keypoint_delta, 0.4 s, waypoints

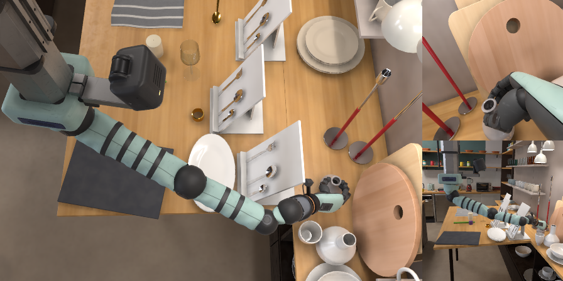R 403 1283 355, 34 58 75, 92 -2 -40, 28, tips 14 26 124, 22 69 126, 5 69 125, -11 40 59, -27 38 54. Base. Camera 1387, 0 93 37, 100 0 0

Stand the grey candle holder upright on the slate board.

R505427468520495495489504501t503522493i499488497m500491497r500501498l500501498 B500500500
